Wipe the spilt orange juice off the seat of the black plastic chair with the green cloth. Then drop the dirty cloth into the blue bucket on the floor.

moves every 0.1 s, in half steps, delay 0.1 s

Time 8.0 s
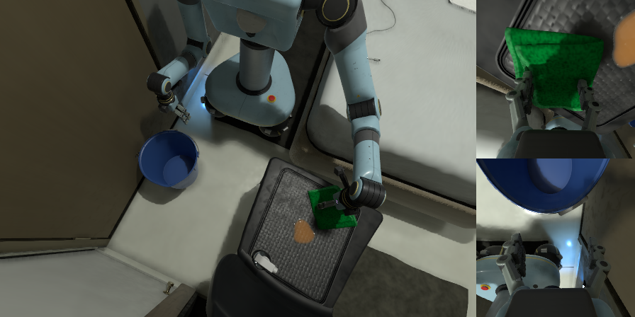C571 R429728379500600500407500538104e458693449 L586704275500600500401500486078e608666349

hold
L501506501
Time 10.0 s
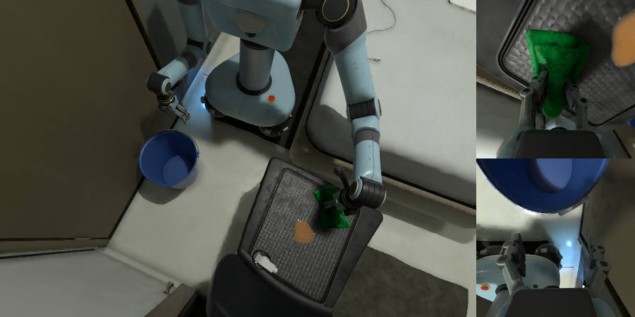C571 R429728379500600500407500538104e458693450 L586703275500600500401500485024e608666349

L501506501500500500490
L501506501500500500491
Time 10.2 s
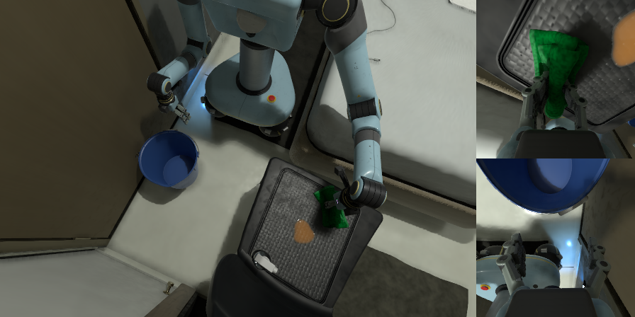C571 R429728379500600500407500538104e458693449 L586703275500600500401500486017e608666349

L501506501500500500492
L501506501501500499492
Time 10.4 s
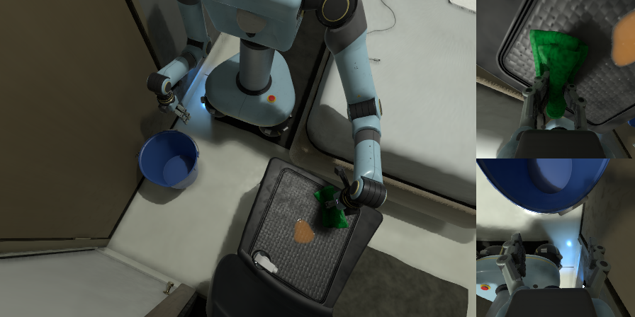C571 R429728379500600500407500538104e458693449 L586703275500600499401500486014e608666349

L501508501501500499493
L501508501500498500493
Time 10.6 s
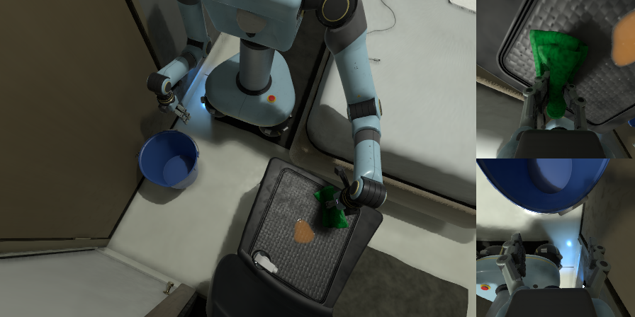C571 R429728379500600500407500538104e458693449 L586703275500600500401500486013e608666349

hold
hold
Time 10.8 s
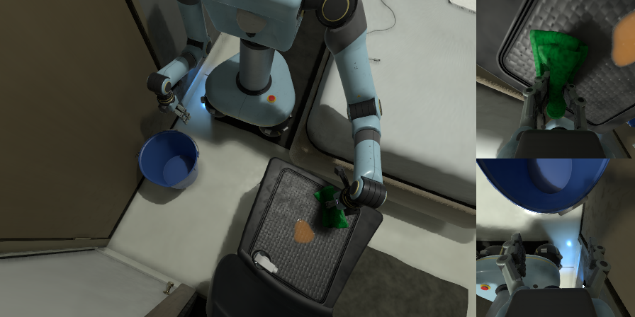C571 R429728379500600500407500538104e458693449 L586703275500600499401500485013e608666349

hold
hold
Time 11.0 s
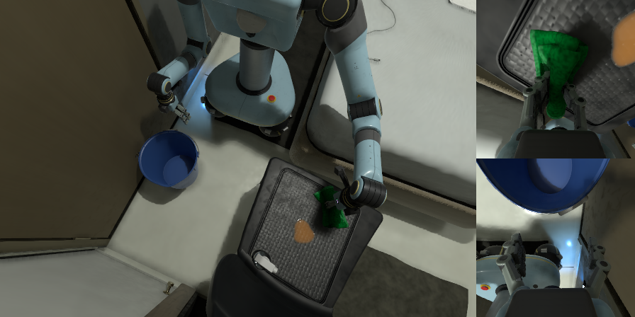C571 R429728379500600500407500538104e458693449 L586703275500600499401500485013e609666349

L497508497
L489508489501500499500
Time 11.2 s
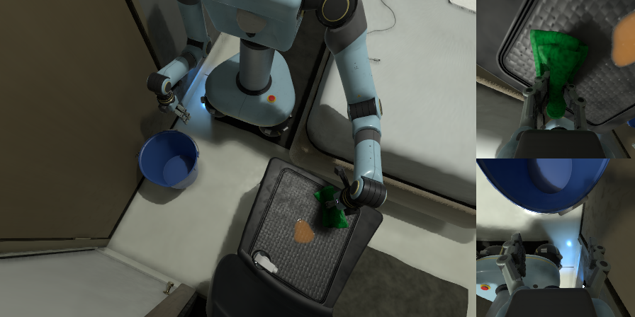C571 R429728379500600500407500538104e458693449 L586703275500600499401500485013e609666349

L479508479
L469508469
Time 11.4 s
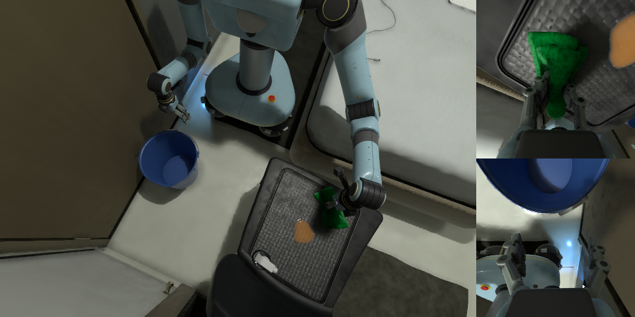C571 R429728379500600500407500538104e458693449 L585703273500600500401500485013e607666348

L462508465
L457508464500500500500
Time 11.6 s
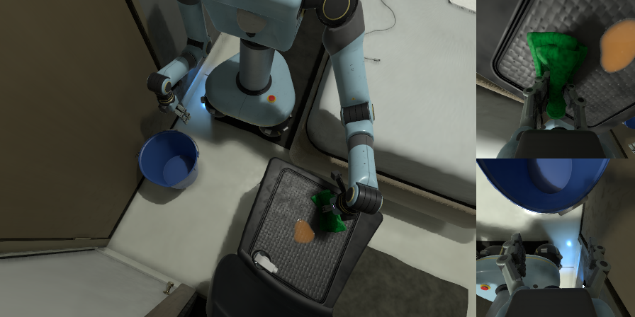C571 R429728379500600500407500538104e458693449 L582703270500600500401500485013e602667345

L456508465
L454508466500500500500
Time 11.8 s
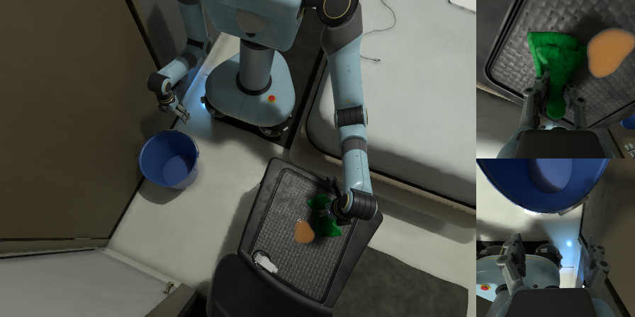C571 R429728379500600500407500538104e458693449 L577703266500600501401500485013e596667342

L453508468
L452508469
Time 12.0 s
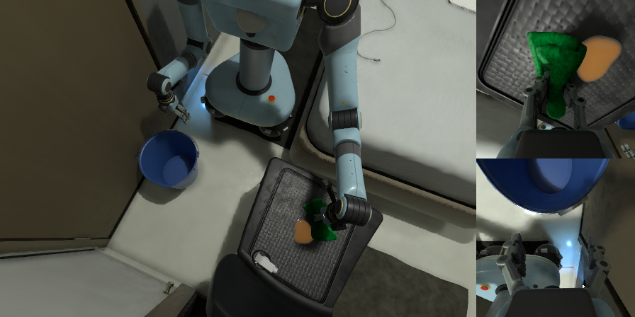C571 R429728379500600500407500538104e458693449 L573703263500600501401501485013e590666339

L450508474
L449508478
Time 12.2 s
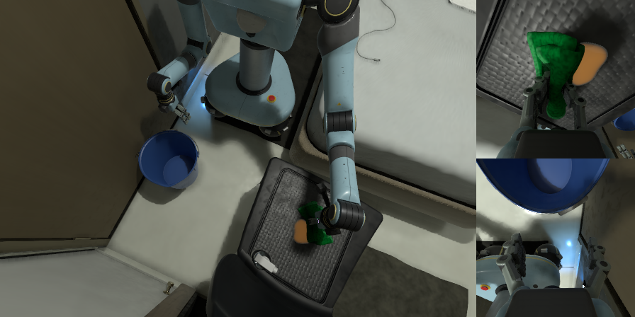C571 R429728379500600500407500538104e458693449 L568703260501600501401501485013e585665336

L448508482
L445508485
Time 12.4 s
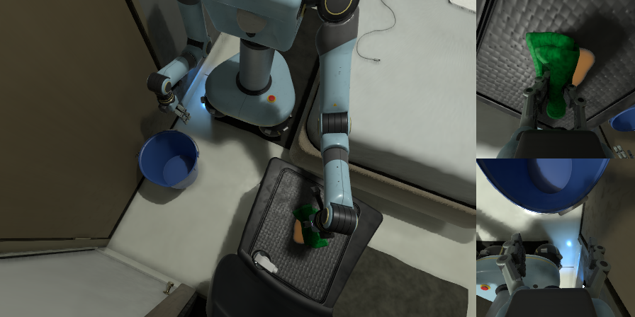C571 R429728379500600500407500538104e458693449 L564703258501600501401501485013e580665334

L439510485
L429508481
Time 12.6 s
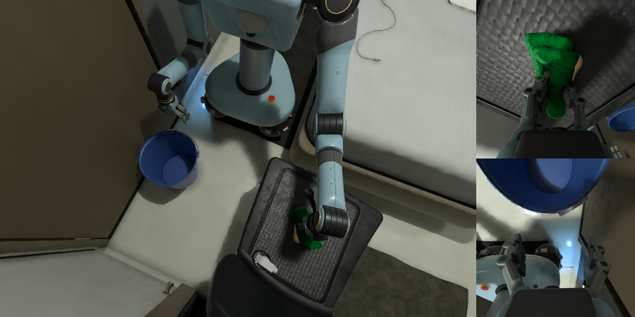C571 R429728379500600500407500538104e458693449 L558703256501600500401501485013e575664332

L432508475
L449510472
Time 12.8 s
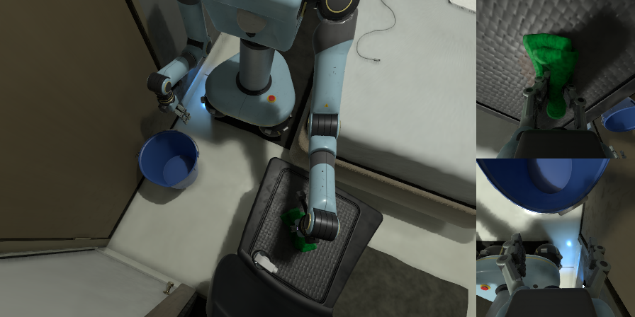C571 R429728379500600500407500538104e458693449 L552703254501600501401501485013e569662331

L483508472
L518508476
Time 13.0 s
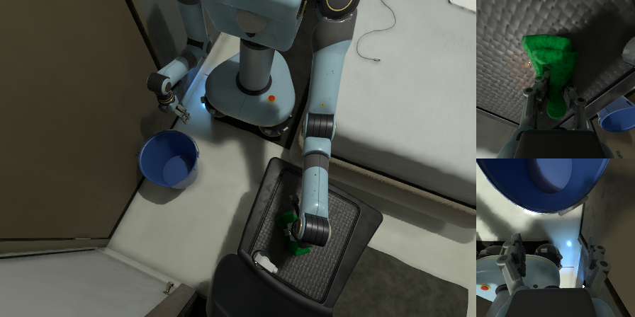C571 R429728379500600500407500538104e458693449 L547703252501600501401501485013e564659328

L552508484
L581508498
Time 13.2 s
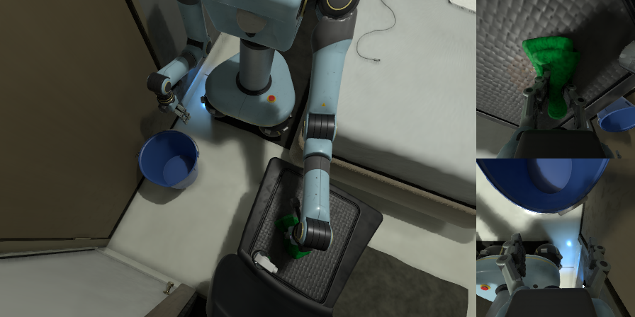C571 R429728379500600500407500538104e458693450 L549703249500600501401500486013e564657326

L592508512
L585508525
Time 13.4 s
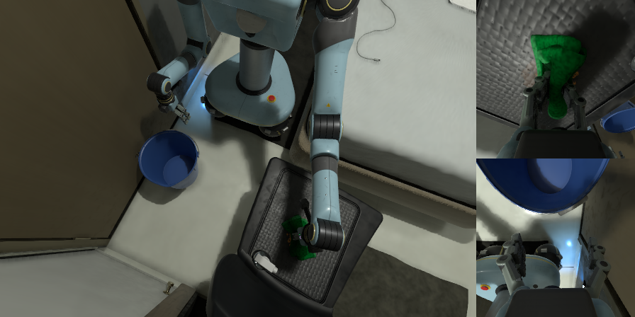C571 R429728379500600500407500538104e458693450 L557703249500600500401500486013e568657326

L560508533
L524510535
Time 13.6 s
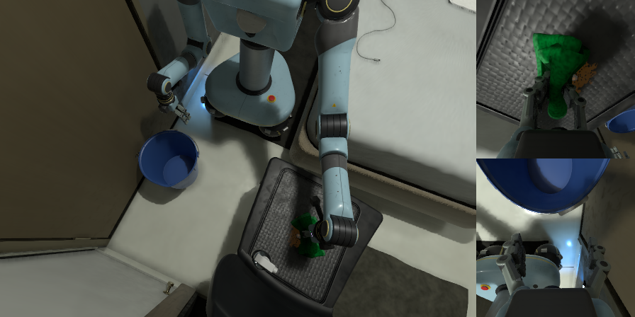C571 R429728379500600500407500538104e458693449 L565703251500600500401500485013e575659329

L486510531
L448510522
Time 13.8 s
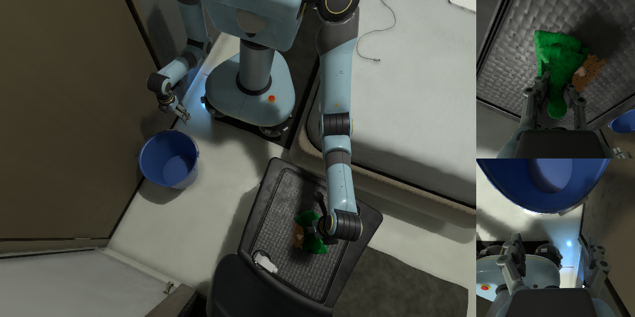C571 R429728379500600500407500538104e458693449 L566703254500600499401500485013e579662331

L419510508
R500500500 L404510492
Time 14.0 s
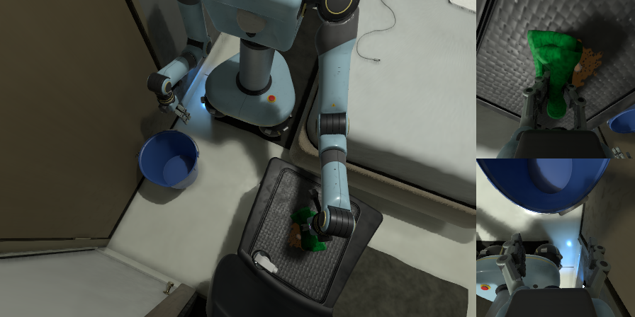C571 R430728379500600500407500538104e458693449 L561703256501600500401501485013e577663332

L412510478
L435510469
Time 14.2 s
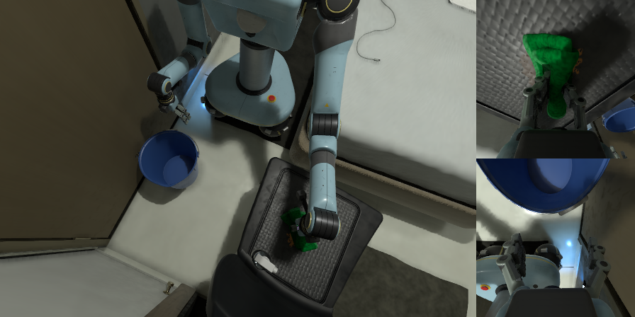C571 R430728379500600500407500538104e458693449 L552703255501600500401501485013e570663331

L470508468
L511508472
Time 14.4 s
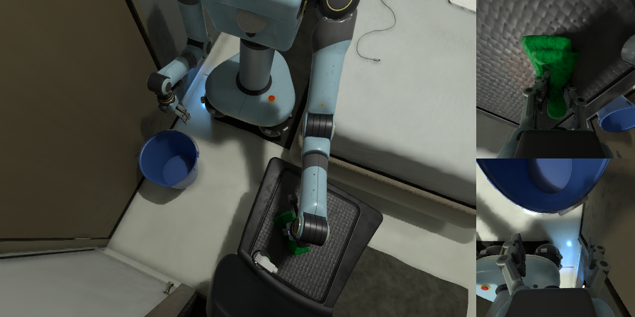C571 R429728379500600500407500538104e458693449 L546703252501600501401501485013e564659329

L551508480
L588508494
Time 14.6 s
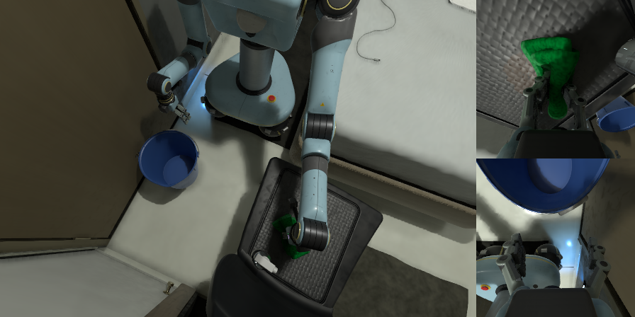C571 R429728379500600500407500538104e458693449 L547703249500600501401500486013e563656326

L603508509
R501500501 L601508526
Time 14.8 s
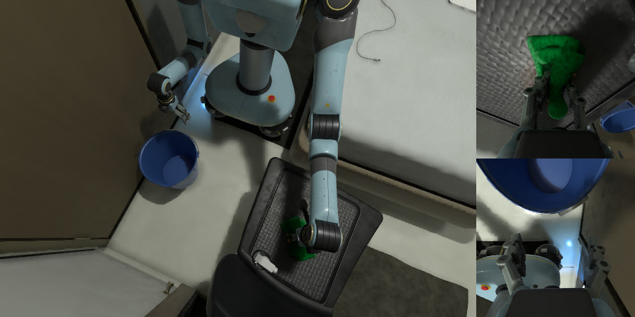C571 R429728379500600500407500538104e458693449 L556703249500600500401500486013e567656326

L574508536
R499500501 L537508539
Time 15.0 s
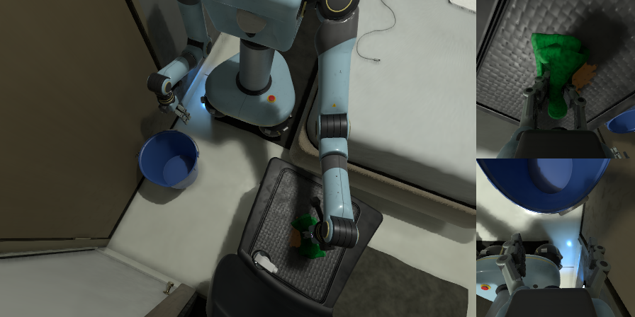C571 R430728379500600500407500538104e459693449 L565703251500600500401500485013e575658328

L493510535
L449510526
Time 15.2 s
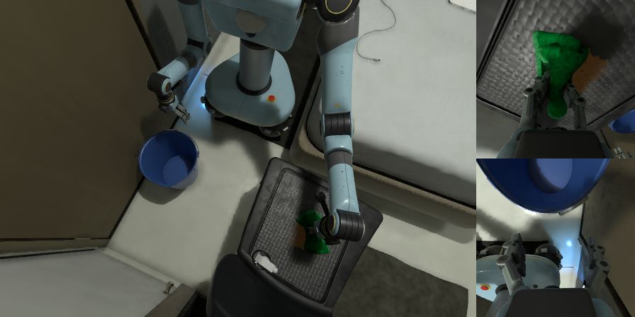C571 R429728379500600500407500538104e458693450 L568703254500600499401500485013e580661331

L415510512
R500500500 L397510494
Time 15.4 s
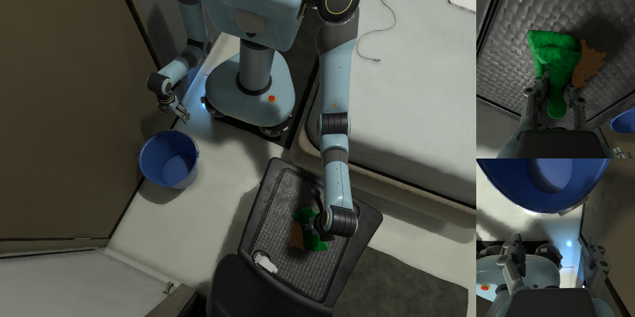C571 R430728379500600500407500538104e458693449 L563703257501600500401501485013e579664333

L401510478
L422510468
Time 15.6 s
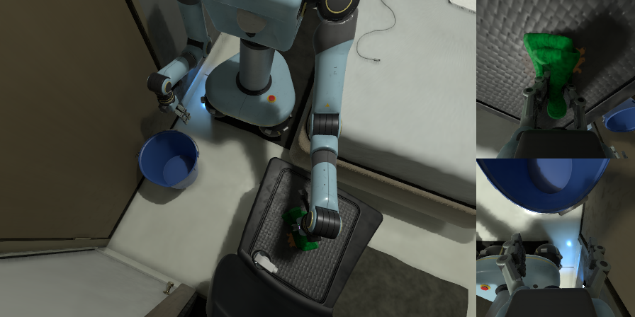C571 R430728379500600500407500538104e458693449 L552703255501600500401501485013e571663332

L450510471
L476510482
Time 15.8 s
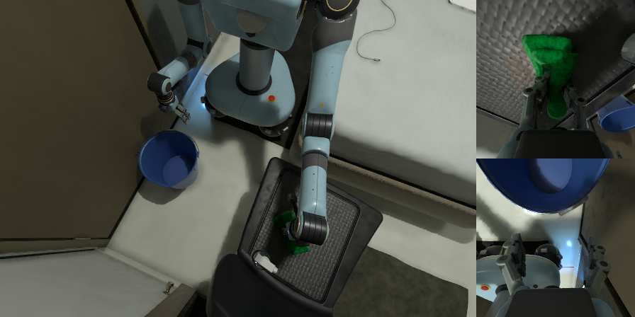C571 R429728379500600500407500538104e458693449 L546703252501600501401501485013e564660329

hold
hold
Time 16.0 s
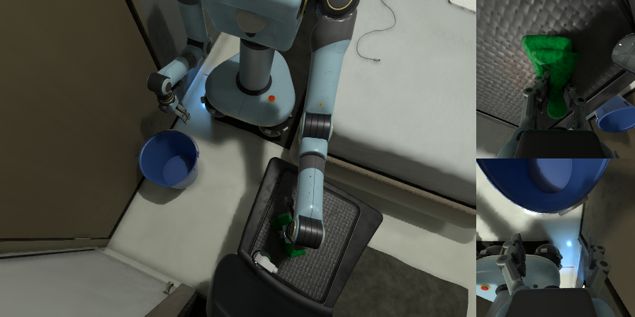C571 R429728379500600500407500538104e458693449 L544703251501600501401501485013e561657327

hold
R503498480496492496500 L500482503487500499500
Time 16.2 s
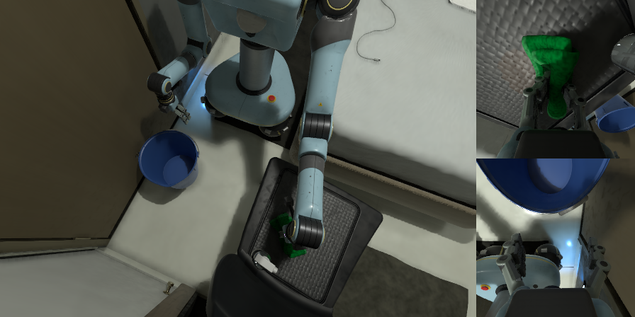C571 R430728379500600500407500538104e458693449 L544703251501600500401501485013e561657327

R504496459493482493500 L499452510473502496500
R505492438491472489500 L495422528462506493500
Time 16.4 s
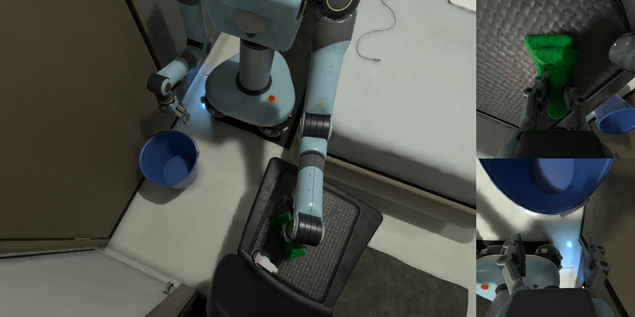C571 R430728377502600499406502535104e458693449 L544701251502600495401501485013e561659328

R508488426489466486500 L486412548459512496500
R509486419486464486500 L465434555470530502500
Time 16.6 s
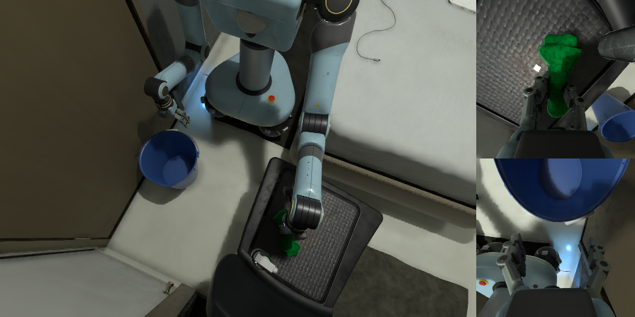C571 R430727370506600497403507524104e456694444 L543693254504598481401501488013e563665333

R509482419484464485500 L447464551484546504500
R509478419484464485500 L431492539497556506500
